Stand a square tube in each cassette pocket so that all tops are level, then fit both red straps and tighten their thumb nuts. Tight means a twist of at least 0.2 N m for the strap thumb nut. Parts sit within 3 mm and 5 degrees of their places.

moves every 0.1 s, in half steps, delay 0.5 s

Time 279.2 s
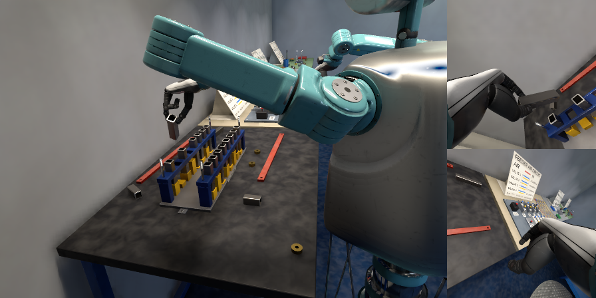C523 R593572543500600500475500597028t515517624i515576626m506544574e671538512 L457561455465593490592532477009t516470624i516436625m507455562e478509385

L502554508478494504500e514510558
L503554509482496505500
L504548508488496504500
L503538507492496502500
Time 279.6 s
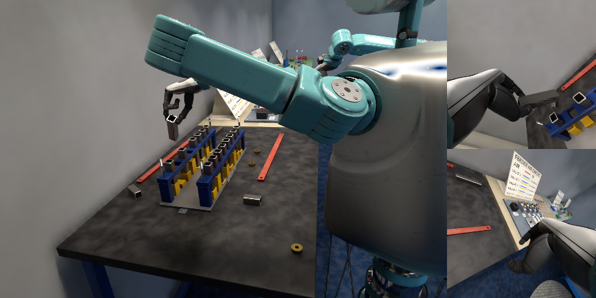C523 R593572543500600500475500597028t515517624i515576626m506544574e671538512 L457562455464592487592532477009t516470624i516436625m507455562e478508387

L501522506
L501508503497500501500
hold
hold
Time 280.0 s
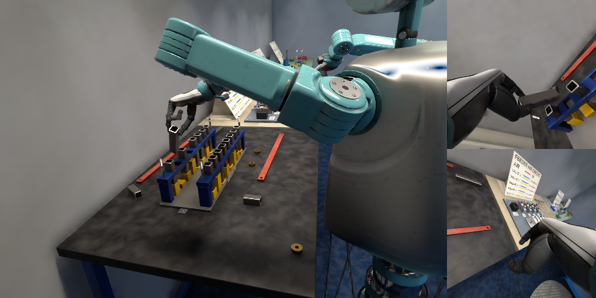C523 R593572543500600500475500597028t515517624i515576626m506544574e671538512 L458572456462587470592531476009t516470624i516436625m507455562e481511398

hold
L499508497
L499516497497500501500
L499518497
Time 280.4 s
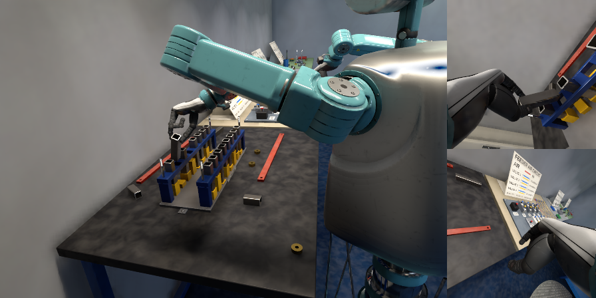C523 R593572543500600500475500597028t515517624i515576626m506544574e671538512 L458578457462586465592531476009t516470624i516436625m507455562e481513403

L500512500
L501506498
L503502495
L505500489
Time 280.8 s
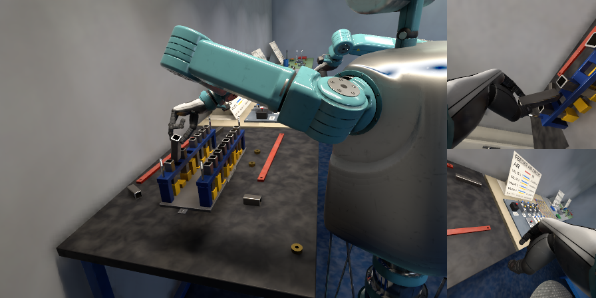C523 R593572543500600500475500597028t515517624i515576626m506544574e671538512 L458579456462585465592531476009t516470624i516436625m507455562e481514403

L508498488498498499500
L502498501487498494500
L494496520476500486500
L489498531468500480500
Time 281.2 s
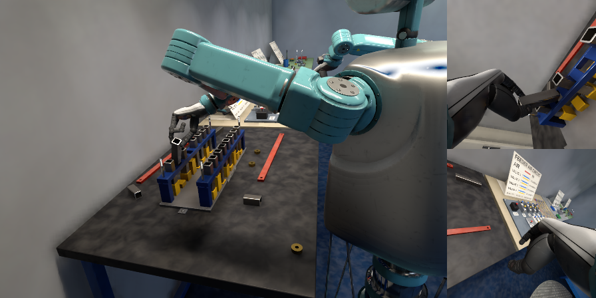C523 R593572543500600500475500597028t515517624i515576626m506544574e671538512 L458581456462585464592531475009t516470624i516436625m507455562e481515404

L486500531466500479500
L484502530465502481500
L484506530468502483500
L489508524477500487500
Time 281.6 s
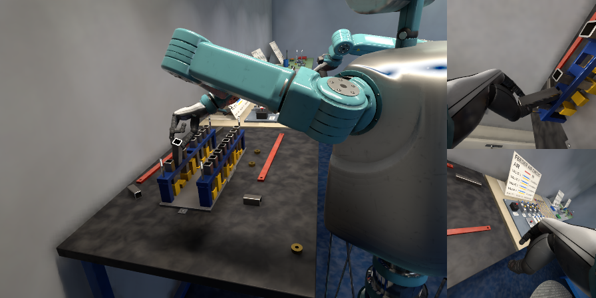C523 R593572543500600500475500597028t515517624i515576626m506544574e671538512 L458581455465584458593527475009t516470624i516436625m507455562e481515404

L493506514487500491500
L495506507
L498506503
hold
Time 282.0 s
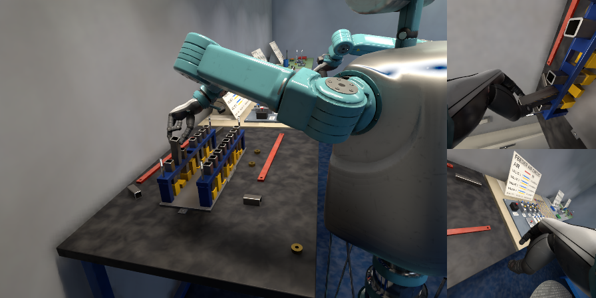C523 R593572543500600500475500597028t515517624i515576626m506544574e671538512 L456581461476575438595506470009t517470624i516436625m507455562e486518414

hold
hold
R500472500 L498514503
R502440501 L498532506
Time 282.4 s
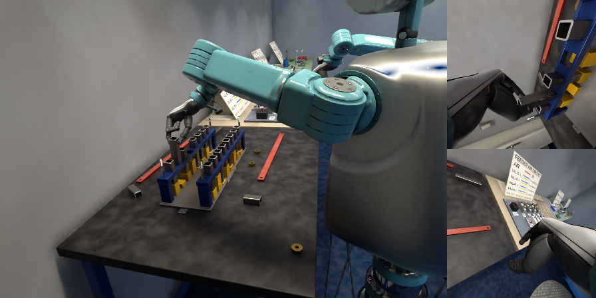C523 R593572543500600500475500597028t515517624i515576626m506544574e671538512 L454582463480571432596498470009t517470624i516436625m507455562e489522420

R500410500 L499550504499502502500
R500398500 L499558502t501478492i504523491
R500408500 L500554500t500492498i501508498
R500430500 L501542498t500501500i499500500
R500462500 L500524500t500502500i499499500
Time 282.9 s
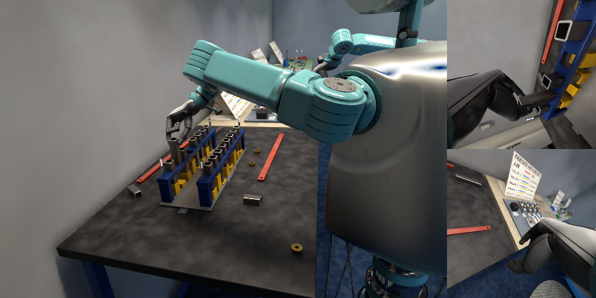C523 R593570543500600500475500597028t515517624i515576626m506544574e671537512 L454584464480571432595498470009t517470624i516436625m507455562e489523420

L500508500t500502500i500499500
Lt500502500i500498500
Lt500506500i500495499m500501502
Lt499510500i499489499m500501506
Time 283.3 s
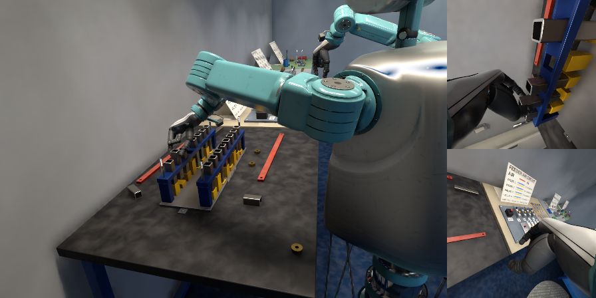C523 R593551543500600500475500597028t515517624i515576626m506544574e667530512 L454595464479570432595499470010t517470624i518435626m507455562e490529423

Li499492500m500502507
Lt499505500m500501507
L500496500m499500506
L497474498503496499500
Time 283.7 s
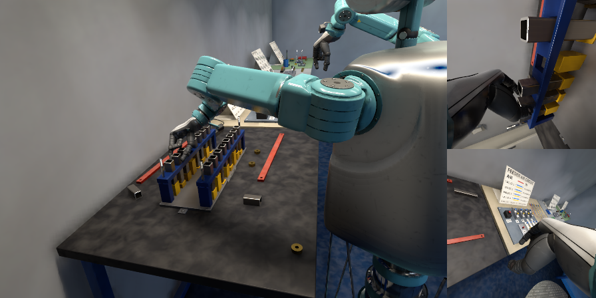C523 R593546543500600500475500597028t515517624i515576626m506544574e666528512 L454598464479570432595499470014t517473624i516433626m507455562e490531423

L493450495506492499500
L485432487512484496500
L479424478519476494500
L468424469523470494500m500500501
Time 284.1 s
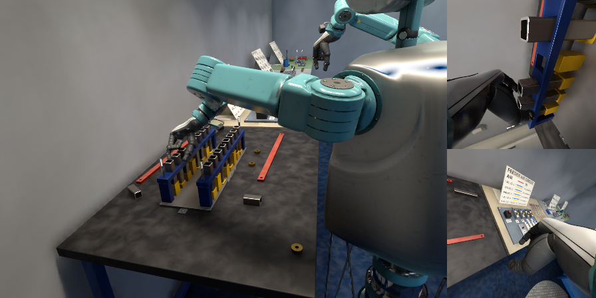C523 R593546543500600500475500597028t515517624i515576626m506544574e666528512 L454598464479570432595499470027t516482624i515423625m507457570e490531423

L462430464524468497500
L456438458524468500500
L451444454524470500500
L447450449524470500500
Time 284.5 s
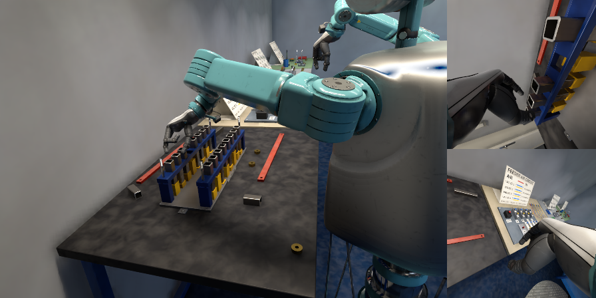C523 R593546543500600500475500597028t515517624i515576626m506544574e666528512 L452589463484574434597499475028t516483624i515423625m506457574e489526420

L447454447525470503500
L446458444524468504500
L446460444523468506500
L444462444523470509500
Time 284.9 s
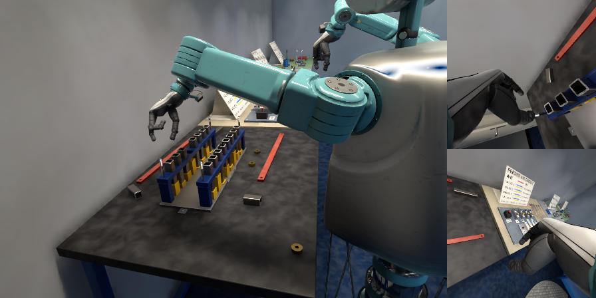C523 R593546543500600500475500597028t515517624i515576626m506544574e666528512 L446575456499584446600499497028t516483624i515423625m506457574e484518410

L444464444523470509500
L446464444523468509500
L446466444522468510500
L446466444520470514500
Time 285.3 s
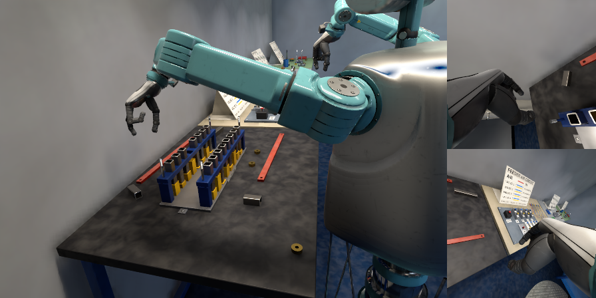C523 R593546543500600500475500597028t515517624i515576626m506544574e666528512 L435565446508593463598499519028t516483624i515423625m506457574e479515399

L446470444520472514500
L453480451517474511500
L466492462512480511500
R500500500 L482498480505490506500
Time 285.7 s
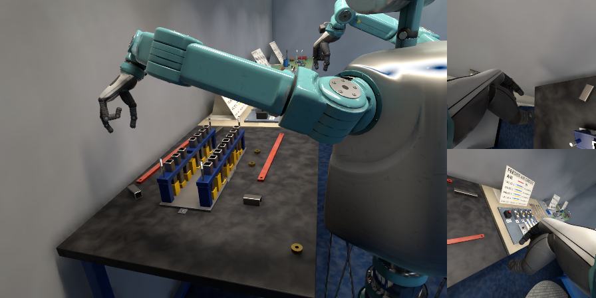C523 R593546543500600500475500597028t515517624i515576626m506544574e666528512 L423558435509598482591499540028t516483624i515423625m506457574e476513389

L493500493
hold
hold
hold
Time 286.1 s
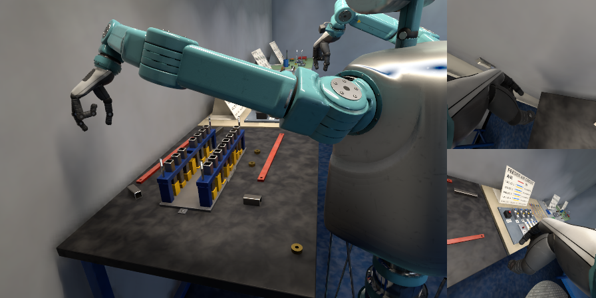C523 R593546543500600500475500597028t515517624i515576626m506544574e666528512 L412552424503600497581499559028t516483624i515423625m506457574e475513381

hold
B503497500
B510488501
B520476501
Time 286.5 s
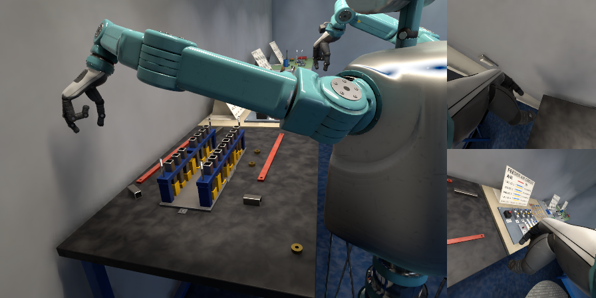C523 R593546543500600500475500597028t515517624i515576626m506544574e666528512 L410551421500600500578500562028t516483624i515423625m506457574e475514380

B528465501
R503504507497500501500 B533460502
B533460502
R498498499 B530464502
B523472501
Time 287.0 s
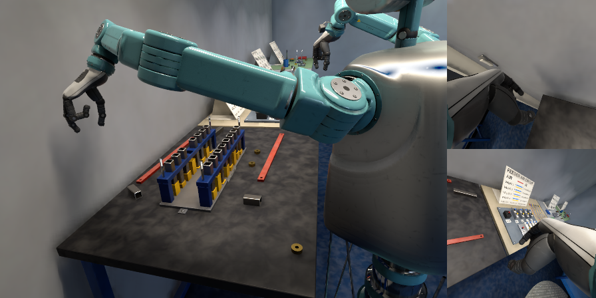C523 R593545544500600501474499597028t515517624i515576626m506544574e667528515 L410552423500600500578500562028t516483624i515423625m506457574e476514382

B513484500
R499498494
hold
hold
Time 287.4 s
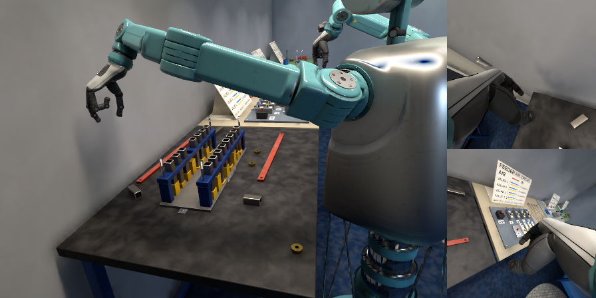C523 R598546563500600499474500597028t515517624i515576626m506544574e672528536 L416551441500600500578500562028t516483624i515423625m506457574e481514402

hold
hold
hold
hold
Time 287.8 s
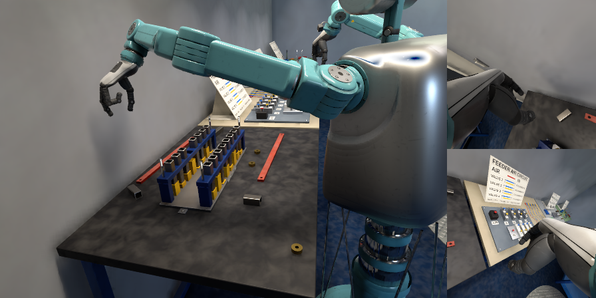C523 R602546576500600499474501597028t515517624i515576626m506544574e674528546 L419551454500600500578500563028t516483624i515423625m506457574e484513412

hold
hold
R500504500 L500504500
R499516502e497520505 L499516502e494522501
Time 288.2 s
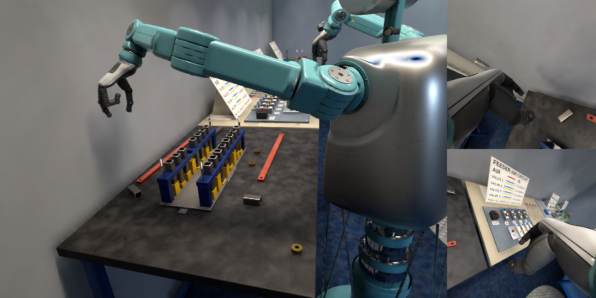C523 R601546575500600499474501597028t515517624i515576626m506544574e674528545 L419551453500600500578500563028t516483624i515423625m506457574e484514411

R499532502e493542510 L499532502e488544499
R498548503498500499500e491560513 L498548503498500499500e485562497
R498556503e495560511 L498556503e485564494
R498546499e498548510 L500546500e489552495
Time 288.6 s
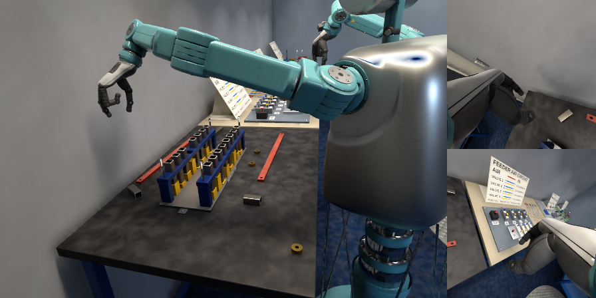C523 R601546575500600500474500597028t515517624i515576626m506544574e674528545 L419551452500600500578500563028t516483624i515423625m506457574e484514411

R501542498e498546510 L501544498e489552495
R500544500e496552512 L500544500e489556495
R499548502e495556514 L499548502e486562495
R500544500e494554513 L500544500e486560495
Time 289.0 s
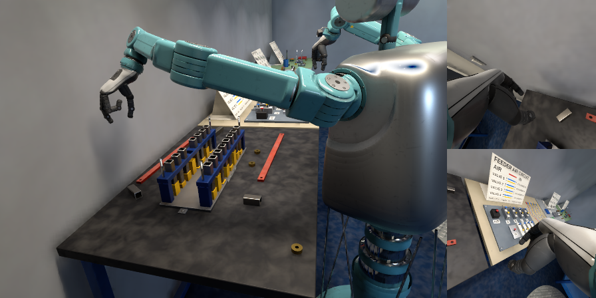C523 R601552576500600499474501597028t515517624i515576626m506544574e673536547 L419558453500600500578500563028t516483624i515423625m506457574e482521411

R503538500e496550512 L501540498e487558494
R501532498e494546513 L502532497e488556496
R502520497e492538511 L502520497500500500500e490548498
R502506497500500500500e495522507 L501506498e496528499
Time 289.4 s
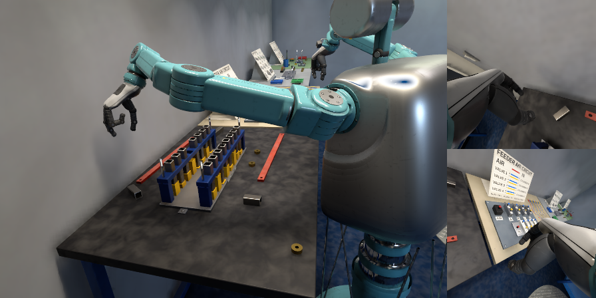C523 R601562576500600499474501597028t515517624i515576626m506544574e673547549 L419568453500600499578500563028t516483624i515423625m506457574e479533410

hold
hold
hold
R497502500500500500500
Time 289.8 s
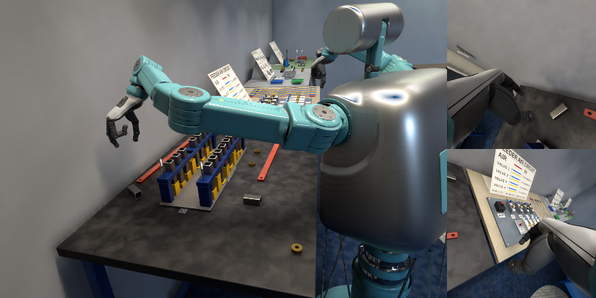C523 R601571576500600499474501597028t515517624i515576626m506544574e672557552 L419576453500600500578500563028t516483624i515423625m506457574e477546409

hold
R500500500 L500516500
L498538499
L498566496
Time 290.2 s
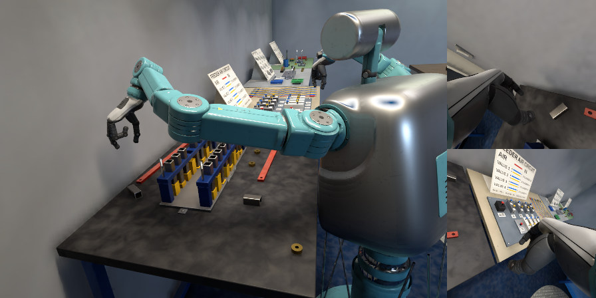C523 R602571575500600499474501597028t515517624i515576626m506544574e671560553 L419577452500600500578500563028t516483624i515423625m506457574e476549409

L499584497
L500594497
L498594499503498500500
L498582499
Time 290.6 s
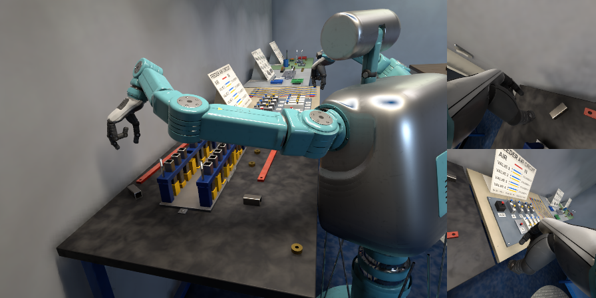C523 R601571575500600499474500597028t515517624i515576626m506544574e671560553 L419578453500600500578500563028t516483624i515423625m506457574e476549409

L500566500
L501542498
L501520498
L500506500
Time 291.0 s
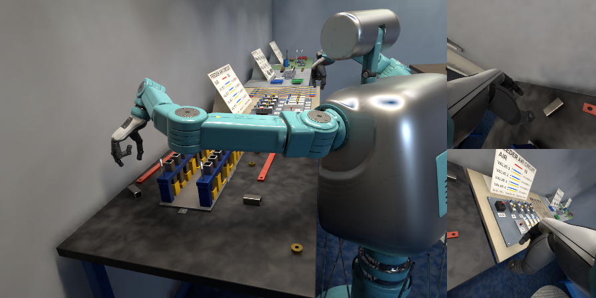C523 R601571575500600499474501597028t515517624i515576626m506544574e671560553 L419594452500600499578500563028t516483624i515423625m506457574e475556405

hold
hold
hold
L496514502t499499500i500501500
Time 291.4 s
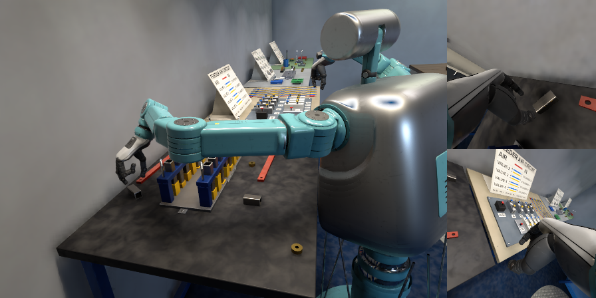C523 R601571575500600499474501597028t515517624i515576626m506544574e671560553 L419608452500600500577499563028t516483624i515423625m506457574e475560404

L493530507499500502500t500495500i501505499m500500499
L492546509t500498501i500502500m500499500
L494552508t500498500i500503500
L497548505i500501500
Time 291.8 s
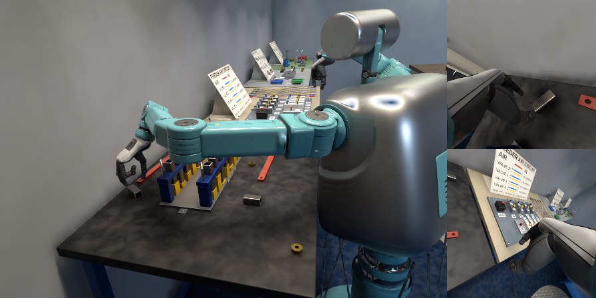C523 R601571575500600499474501597028t515517624i515576626m506544574e671560553 L419609452500600501577499563028t516483624i515423625m506457574e475561404

L498538503t500498500
L499522502t500494499i500505499m500500498
Lt499500500i499500500m500501500
Lt500497500i500504500m500500499
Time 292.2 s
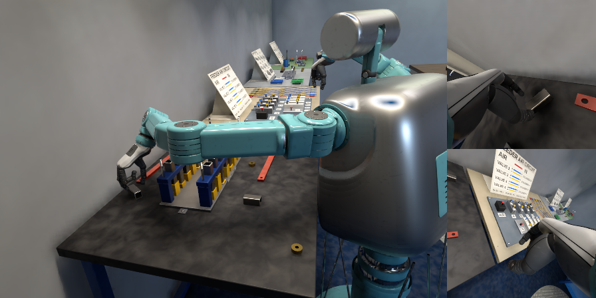C523 R601571575500600499474501597028t515517624i515576626m506544574e671560553 L417616453500600500577500563024t516480624i515426625m506456574e474562406

Lt500500501i500500501m500500501
Lt500497500i500503500
Lt500496500i500504500
Lt500495500i500505500
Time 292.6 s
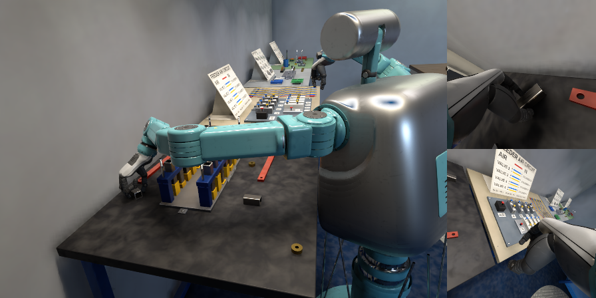C523 R601571575500600499474501597028t515517624i515576626m506544574e671560553 L417622454500600500577500563019t516476624i516429625m506456573e474565407

Li500504500
Lt500496500i500504500
Lt500499500i500501500
Lt500496499i500504499m500500499
Lt501492498i501508498m500500497
hold
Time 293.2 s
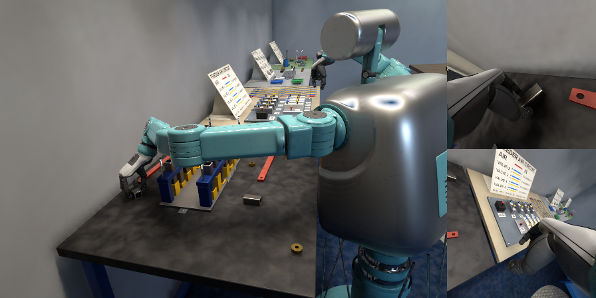C523 R601571575500600499474501597028t515517624i515576626m506544574e671560553 L417622454500600500577500563013t515473624i516433625m506457574e474565407

Li501508498m500500497
Lt500492498m500500497
Lm500500497
Lm500500497
hold
Lm500500497
L500494500498500499500
L499484502497500498500m500500497
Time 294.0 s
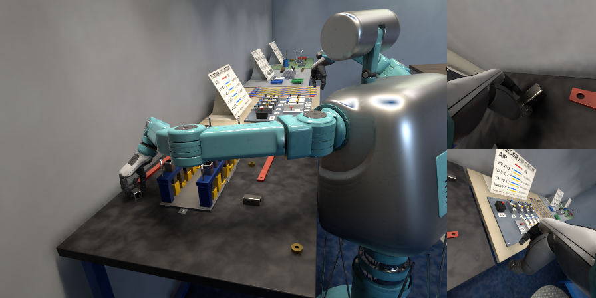C523 R601571575500600499474501597028t515517624i515576626m506544574e671560553 L417622454500600500577500563010t515471624i516435625m506456570e474565407

L497472505493500495500
L494462508490500493500
L488458514486500488500m500499499
L485460519483500486500
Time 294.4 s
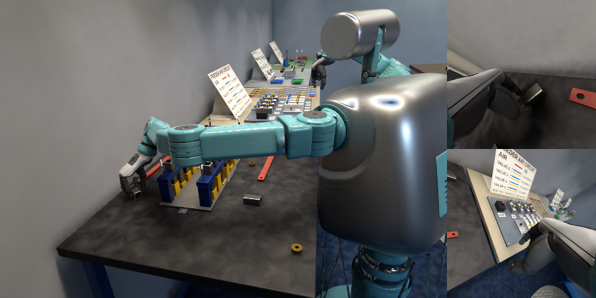C523 R601571575500600499474501597028t515517624i515576626m506544574e671560553 L417622454500600500577500563010t515471624i516435625m506456566e474565407

L487470518486500488500
L493484510492500494500
hold
hold
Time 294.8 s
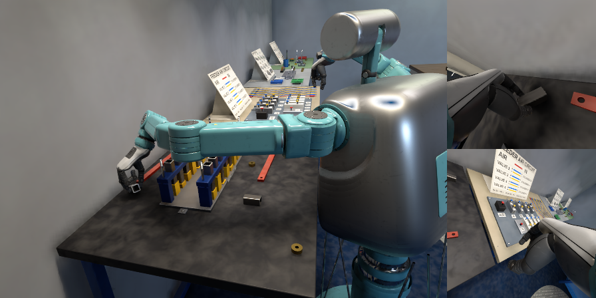C523 R601571575500600499474501597028t515517624i515576626m506544574e671560553 L416616455504600494577500563010t515471624i516435625m506456564e474563411

hold
hold
hold
L513482506498508503500t502485495i502515495m500500501
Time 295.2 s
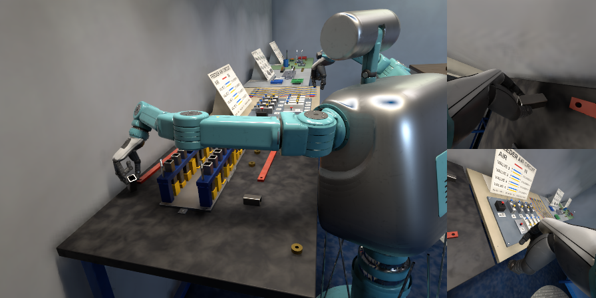C523 R601571575500600499474501597028t515517624i515576626m506544574e671560553 L414611457511598486577500563011t515471624i516435625m506455563e475561423

L527464514495516504500t503474490i504525490
L544450524494524505500t504469487i505530487
L554444528490530508500i505530487
L560442532490532508500m500500499e502470480
L563444532490534508500
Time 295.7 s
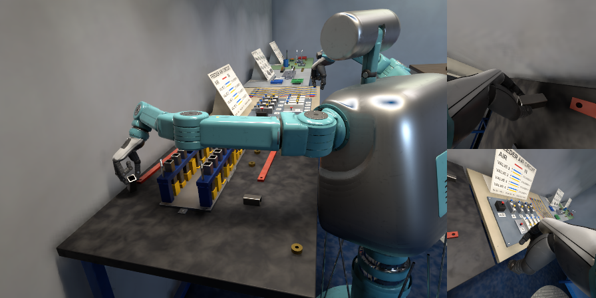C523 R601571575500600499474501597028t515517624i515576626m506544574e671560553 L414611457511598486578500563011t515471624i516435625m506455563e475561423

L564444535492534509500
L562444533492534509500e505470493
Re500502500 L563446532493534510500e509458497
L565448533493534510500e513448499
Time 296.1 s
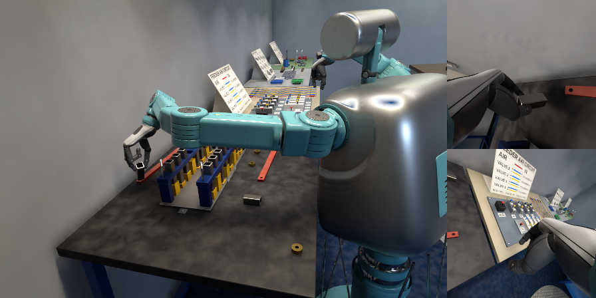C523 R601571575500600499474501597028t515517624i515576626m506544574e671560553 L423601462502598479588508547009t515469624i515436625m506455564e475557417

L565448533493532510500e514448500
L566450534493532510500e518444503
L568454532495534511500e520444502
L568458532495534511500
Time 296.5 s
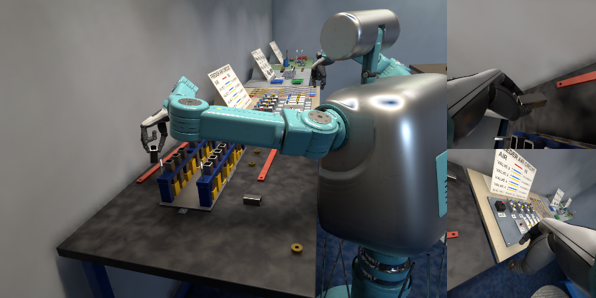C523 R601571575500600499474501597028t515517624i515576626m506544574e671560553 L436589468489596474596517523009t516469624i515436625m506455563e476551415

L561474528496528509500
L551490525498522506500
L533508516499514504500
L518518510500508503500
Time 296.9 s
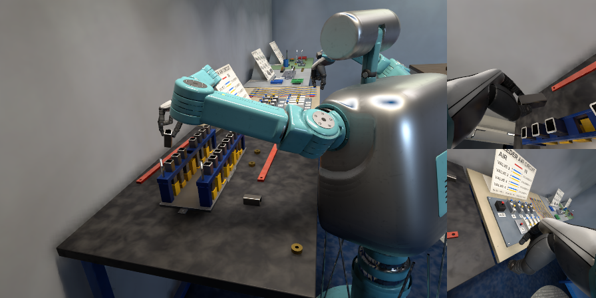C523 R601571575500600499474501597028t515517624i515576626m506544574e671560553 L447580474477594473597524502009t516469624i515436625m506455563e479540414

L507518505500504500500
hold
hold
hold
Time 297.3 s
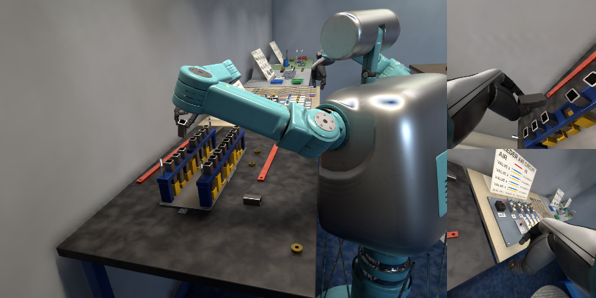C523 R601571575500600499474501597028t515517624i515576626m506544574e671560553 L461574481464591477593532480009t516469624i515436625m506455563e481534416

L502516501496500502500
L503534502491500506500
L502546504491500506500
L501544503494500505500
L502530501
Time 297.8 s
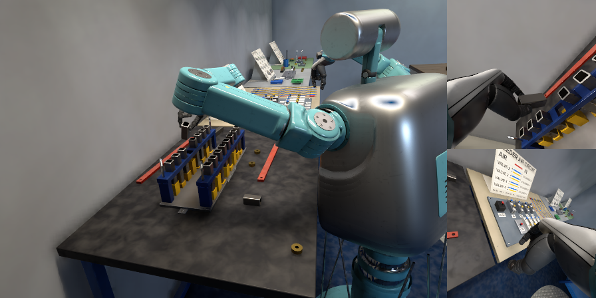C523 R601571575500600499474501597028t515517624i515576626m506544574e671560553 L462577482463590478592532477009t516469624i515436625m506455563e481535417

L502512501t502470488
L500502500
L500500500
hold
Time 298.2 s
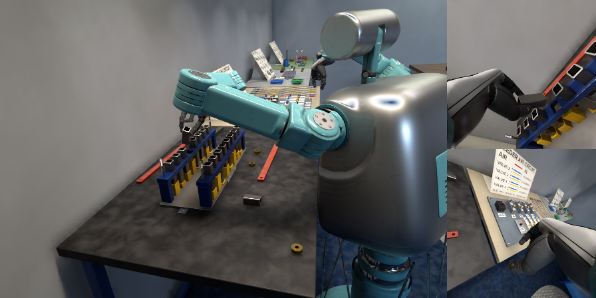C523 R601571575500600499474501597028t515517624i515576626m506544574e671560553 L462582482461588474591534476009t516469624i515436625m506455563e480537420

hold
L500506500500498500500
L500514500
L502518501498498499500
